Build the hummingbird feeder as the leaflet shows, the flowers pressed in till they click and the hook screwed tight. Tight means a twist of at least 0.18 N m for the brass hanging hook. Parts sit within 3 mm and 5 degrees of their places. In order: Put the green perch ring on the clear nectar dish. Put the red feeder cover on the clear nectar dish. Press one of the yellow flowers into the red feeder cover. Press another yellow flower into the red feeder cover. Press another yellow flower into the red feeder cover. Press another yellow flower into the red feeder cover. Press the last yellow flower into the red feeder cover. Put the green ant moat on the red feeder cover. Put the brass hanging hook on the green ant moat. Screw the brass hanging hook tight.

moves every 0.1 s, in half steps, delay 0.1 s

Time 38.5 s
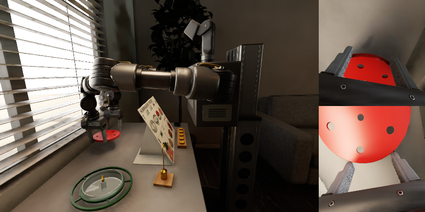C511 R426583470496599484403500523070e469496524 L417583434504599516403500522071e457500380

B498500517
B498500517
B498500518
B498500517
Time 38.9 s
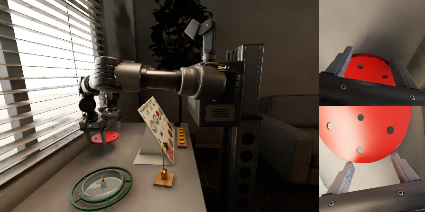C511 R425583463497599484402500518070e466496519 L419583426503599516402500518071e461500374

B498500516
B498500514
B498500513
B499500511
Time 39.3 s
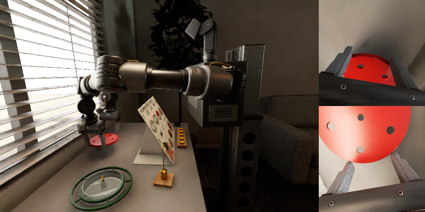C511 R426583455498599483401500513070e463496513 L421583418502599516401500512071e466500368

B499500509
B499500506
B499500504
hold
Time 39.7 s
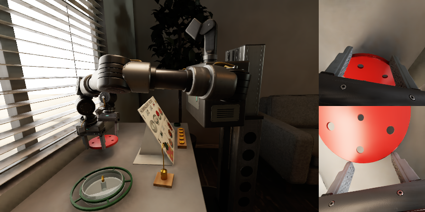C511 R426583452498599483401500511070e462496511 L422583414502599516401500510071e468500366

B500500502
B500500504
B499500508
L500498504 B499500510
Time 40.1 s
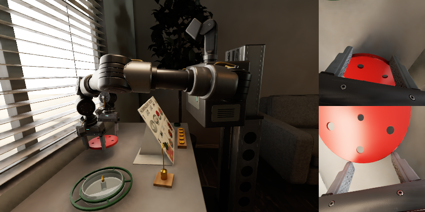C511 R426583451498599483400500510070e462496510 L422583413502599516400500509071e468500365

B499500512
B498500514
B498500516
B498500517
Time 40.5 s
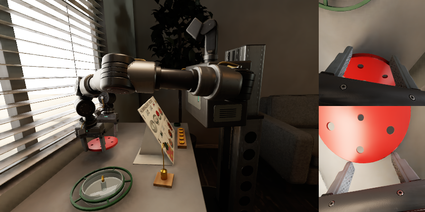C511 R426583445499599483400500506070e460496505 L424583407501599516400500505071e473500360

B498500517
B498500517
B498500517
B498500517
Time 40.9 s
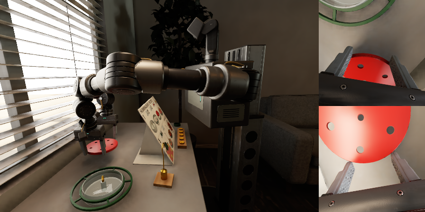C511 R427583438500599483400500502070e458496500 L427583400500599517400500501071e477499356

B498500516
B498500514
B498500512
B499500510
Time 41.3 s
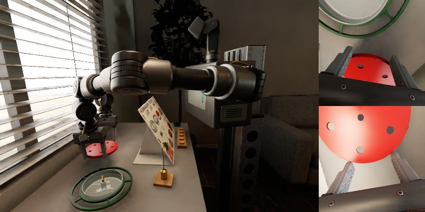C511 R429583431500599483400500497070e456496495 L430583394500599517400500496071e482499352

B499500508
B499500505
B500500503
B500500502
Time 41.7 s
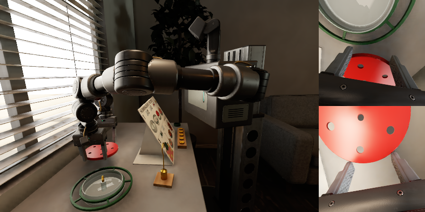C511 R429583428501599483400500495070e456496492 L432583390499599517400500494071e485499350

B500500503
B499500506
B499500509
B498500512
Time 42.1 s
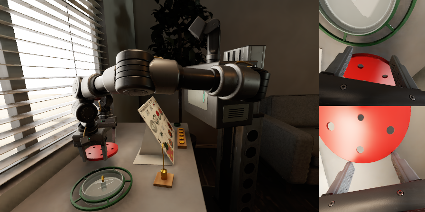C511 R430583426501599483400500493070e455496490 L433583388499599516400500493071e486499348

B498500514
B498500515
B499500516
B498500517
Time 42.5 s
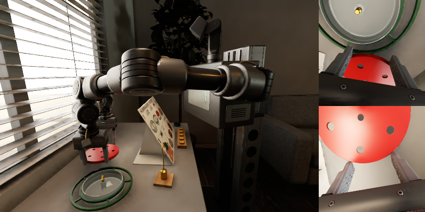C511 R431583421502599483401500490070e454496486 L435583383498599516401500489071e490499346

B498500518
B498500516
B498500515
B498500513
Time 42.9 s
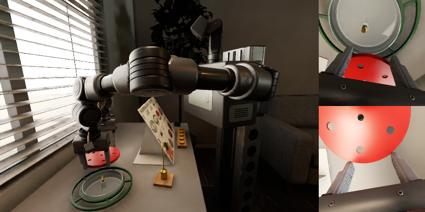C511 R434583413502599484401500484070e453496479 L440583376498599516401500484071e497499341

B499500512
B499500509
B499500506
hold
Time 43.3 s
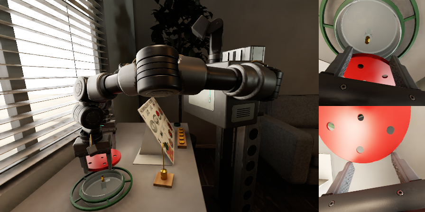C511 R435583408503599484402500481070e453496476 L442583372497599516402500481071e501499339

hold
hold
R487500481 L486500485
R476500463 L474500465
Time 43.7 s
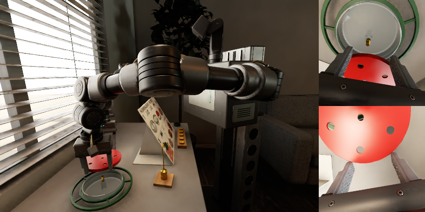C511 R435583408503599484402500481070e453496475 L443583371497599516402500480071e501499338

R483502444 L482502447
R503504435500500500500 L502504437
R530502434 L529502437501502502500
R546500438 L546498440
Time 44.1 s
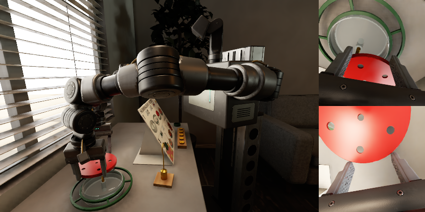C511 R434584397503599484402500481070e458498462 L441584360497599517402500481071e503500334

R549502450498500501500 L547498452
R539502461 L540500463
R522502480 L522502480
R508500492 L509500494
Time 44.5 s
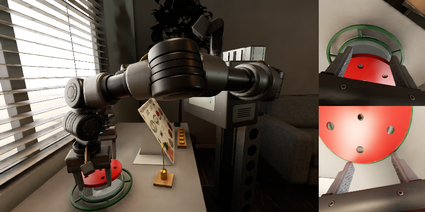C511 R442584389503599483402500482070e460499457 L449584352496599517402499482070e509500325

hold
hold
hold
L502500499
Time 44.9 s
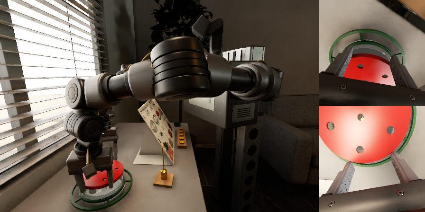C511 R443584388503599483402500481070e460499456 L450584351496599517402500482070e510500323

R499506498 L500506500
R500518500 L501518502
R500528500 L499528504
R498528501 L499528504
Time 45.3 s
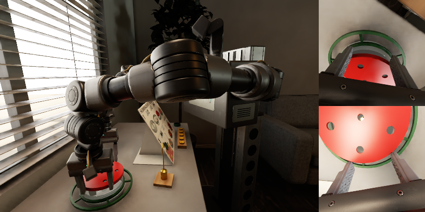C511 R443586388503599483402500481070e460500456 L450586351496599517402500481070e509500323

R498522499 L499524502
R499518498 L501522502
R499518498 L501520502
R499520498 L501520504
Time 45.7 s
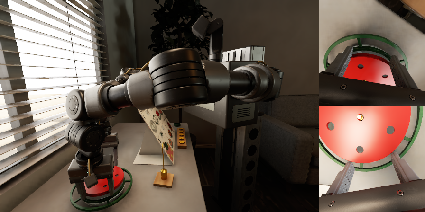C511 R442591388503599483402500481070e460504455 L450591351496599517402500481070e509504324

R500516500 L501514504
L501508504
R501502498
hold
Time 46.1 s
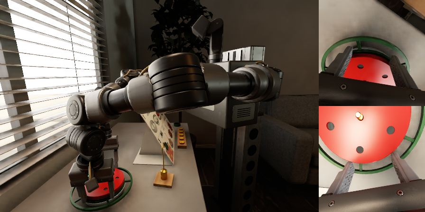C511 R442593388503599483402500481070e460506455 L450593351496599516402499481071e509506324

hold
R500496506 L503496495
R498486515 L503486489
R498466515e493470519 L505466488
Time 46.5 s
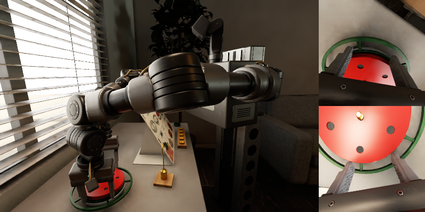C511 R442593389503599483402500481070e459505457 L450592350496599517402500481070e509505323

R502446508e499456511 L512450497
R518426499502500501500 L530452511
R538414496504500501500 L549464520e531472467
R556410491504500501500 L570480531e535480462
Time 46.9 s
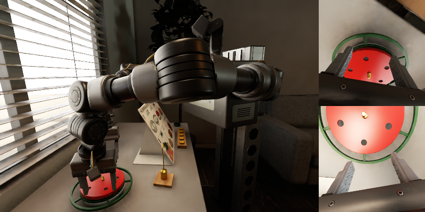C511 R444582390503599484402499481070e459498458 L453585351496599517402499482070e511501321

R568412492506500500500 L583492538
R575414493506500500500 L579500539
R576416490506500500500e535424483 L562502529
R572420491506500500500e542418480 L533500516
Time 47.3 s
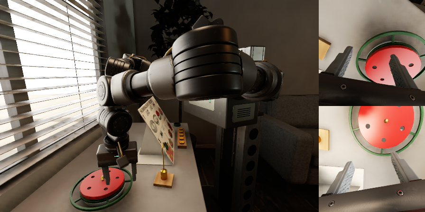C511 R457564388502599487402499482070e462486457 L468583358496599516402499482070e518499313

R573420493508500500500e551412480 L514500507
R574422499508500500500e546424488
R575422509508500500500e547424498
R578428529508500500500e541426514
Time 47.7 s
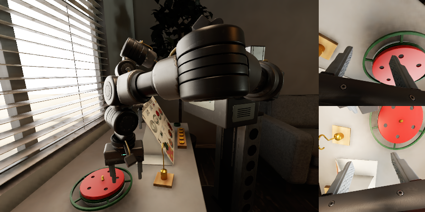C511 R472549387501600492402499482070e471470454 L471583359496599517402499482070e520499311

R579436549508500500500e530432529
R572448568508500500500e520438544
R561462575508500500500e516444552
R546478571e508460547
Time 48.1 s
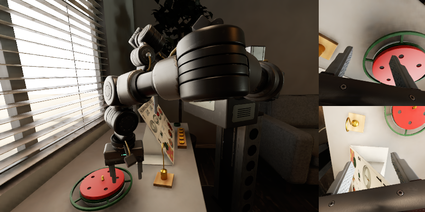C511 R488536399500600498402499482070e479453462 L471583359496599517402500482070e520499311

R531490556504500499500e499480535
R515496533504500499500
hold
hold
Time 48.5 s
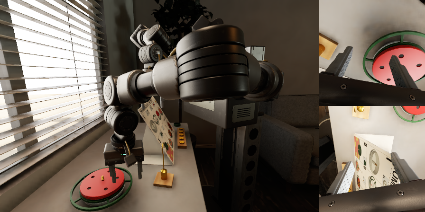C511 R492535407500600500402500482070e478450467 L471583359496599517402500482070e520499311

L500500500
hold
R501498502 L501498502
R500492500e498492501 L500490500e500492500
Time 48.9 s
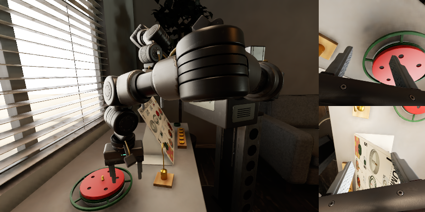C511 R492535407500600500402500482070e479450467 L471583359496599517402500482070e520499311

R500480500e498480501 L500478500e500480500
R502466499e498466501 L500466500e500466500
R502456501e500458500 L501458502e500458500
R500448500e502450501 L501448502e500450500
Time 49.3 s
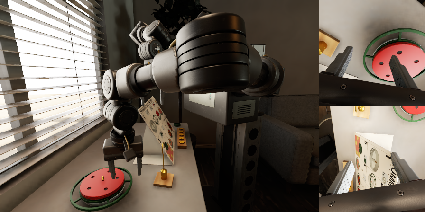C511 R492530407500600500402500482070e478447467 L471578359496599517402500482070e520495311

R500442500e503448503 L500442500e502446499
R500448500e502450501 L500446500e502450499
R500452500e501454502 L500452500e500454500
R500456500e500456500 L500456500e500456500
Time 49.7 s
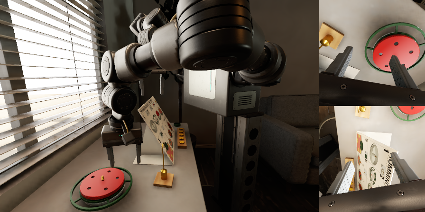C511 R492519407500600500402500482070e479437467 L471567359496599517402500482070e520485311

R500456500e498456501 L500456500e500456500
R500456500e498454501 L500454500e500454500
R500454500e498454501 L500454500e500452500
R500452500e501452502 L500452500e500452500
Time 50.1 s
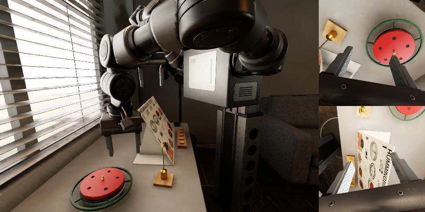C511 R492511407500600500402500482070e479428467 L471559359496599517402500482070e520476311

R501454502e500454500 L500456500e500456500
R501454502e500454500 L500454500e500454500
R500456500e498456501 L500454500e500454500
R500454500e500454500 L500452500e500454500
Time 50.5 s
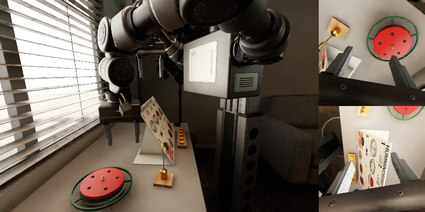C511 R492501407500600500402500482070e479419467 L471550359497599517402500482070e520467311

R500456500e500454500 L501454502e500456500
R500454500e500454500 L500456500e500456500
R500452500e500454500 L500454500e500454500
R500452500e500454500 L500454500e500452500
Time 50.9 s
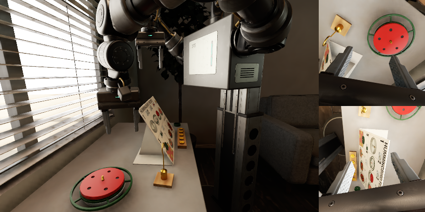C511 R492492407500600500402500482070e479410467 L471540359496599517402500482070e520458311

R500456500e500454500 L501456502e500454500
R500460500e498456499 L501458502e500456500
R502468501e495460497 L500466500e498462501
R501478502e496472499 L500476500e500474500
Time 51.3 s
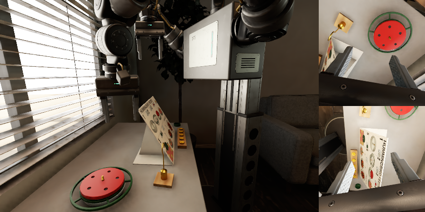C511 R492483407500600500402500482070e479399467 L471531359496599517402499482070e520447311

R500488500e498486501 Le500488500
hold
hold
hold
hold
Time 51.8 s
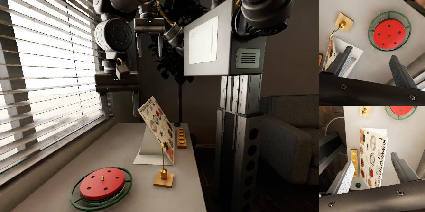C511 R492482407500600500402500482070e478397467 L471530359496599517402500482070e520446311

B493500494
B480500483
B464501469
R511494509 L509492508 B451502457
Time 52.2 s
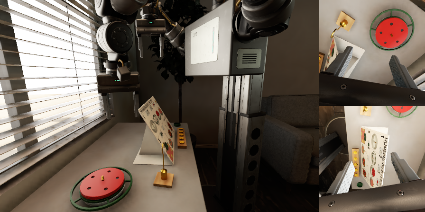C511 R494482410501600501401501485070e482397470 L472531363498598517401500485070e521446314

B444503450
B440503448
L501498502500500500500 B443503451
L495504493 B449502457
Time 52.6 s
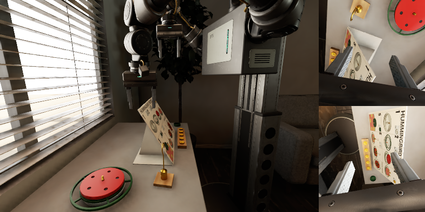C511 R518481433500600500400500501070e515397494 L488529391500599517400499501070e526446334

B461501467
B475501480
L496502497 B490500490
R492502498 B499500492
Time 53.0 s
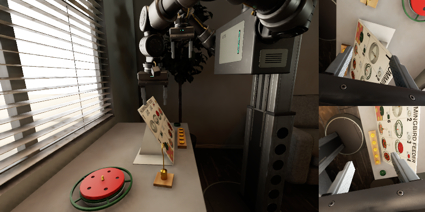C511 R528481440500600500400500508070e529397501 L495529400501599517400499508070e529446341

R491504496 B501500483
R495502499 B501500469
B500500458
L505496508 B500500449
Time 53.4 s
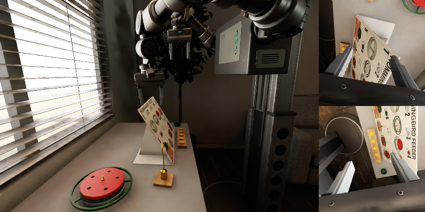C511 R526482445500600501401500514070e531397505 L491530407502598517401500514070e524446345

R503498508 B500500441
L500500503 B500500432
B500500426
L499500501 B500500423
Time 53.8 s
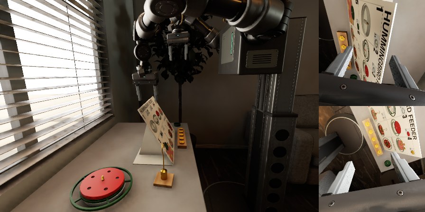C511 R526482463500600500405500531070e542397520 L485530432505598517405500531070e507446363

B500500419
B500500418
R503500502 B500500419
B500500420
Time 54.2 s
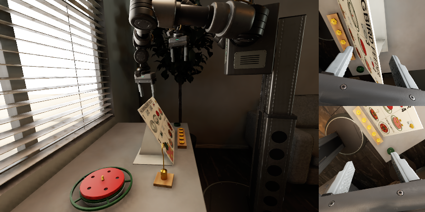C511 R531482486500600500415500553070e559397537 L484530465509599515415500553070e489446393

B500500423
B500500430
B500500436
B500500445
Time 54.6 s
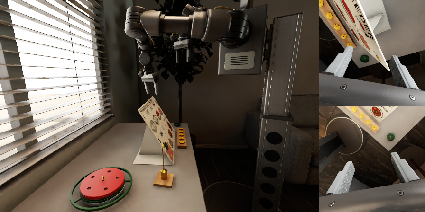C511 R540482505500600500428500570070e579397550 L489530495512599512428500570070e479446424

B500500454
R499498496 L499500498 B500500464
L499500496 B500500475
B500500486
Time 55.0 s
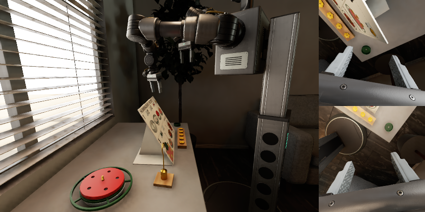C511 R547482515500600500438500578070e593397555 L495530512513599511438500578070e476446444

R498500498 L499500496
hold
hold
hold
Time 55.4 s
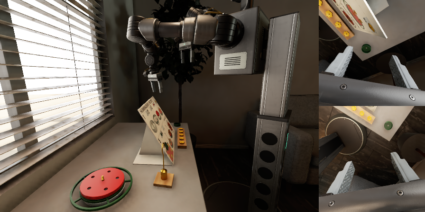C511 R548482516500600500439500579070e595397555 L496530513514599511439500579070e476446448

hold
R502500502 L510510482500502502500
R502500502 L522522458499504504500
L533538432497506505500
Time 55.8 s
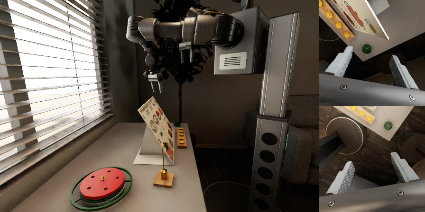C511 R548482516500600500439500579070e595397555 L497531511513599510440500580070e476446447

L538548418497508505500
L543556413497508505500
L543560415497508505500
L543564415495508505500e493536474
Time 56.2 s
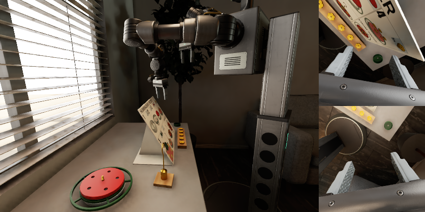C511 R548482516500600500439500579070e595397556 L506542493509599508444499583070e473454437

L541566415495508505500
L543568417497508505500
L544572422497508505500
L543578423497508505500
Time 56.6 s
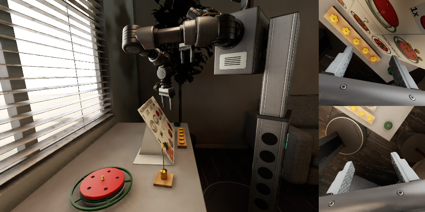C511 R548482516500600500439500579070e595397556 L513554479506600505448499586070e472460434

L540580429495506505500
L540584431495506503500
L537586434497506503500e514576485
L535586434497506505500
